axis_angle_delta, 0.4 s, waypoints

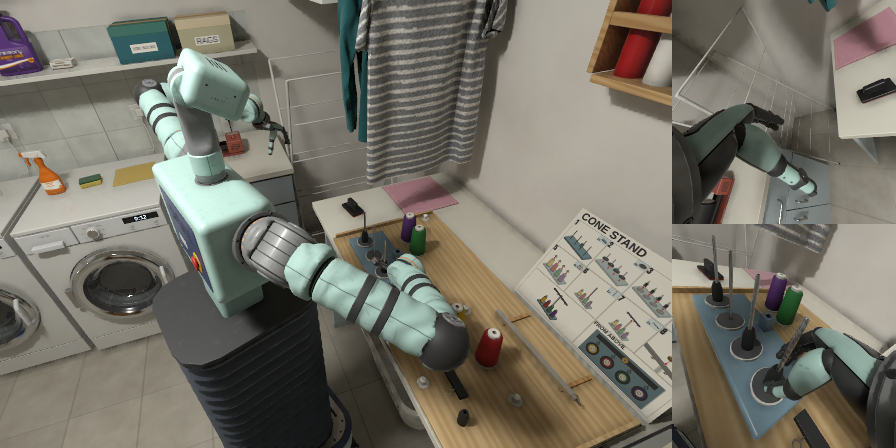R 387 -179 80, -8 41 -91, 98 20 0, 35, tips 13 16 105, 20 63 106, 5 63 105. L 382 442 290, 0 0 -100, -94 -34 0, 81, tips 13 10 103, 18 -89 104, 3 -90 105. Base. Camera -172 -702 861, 45 66 -60, 80 -60 -6

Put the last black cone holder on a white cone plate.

right position: -0.1 -1.2 10.4; rotation: -0.49 0.01 -0.87 1.2; gripper: 3.6; thumb: 0.0 0.0 0.0; index: 0.0 0.0 0.0; middle: 0.0 0.0 0.0
left position: 0.0 0.0 0.0; thumb: 0.0 0.0 0.0
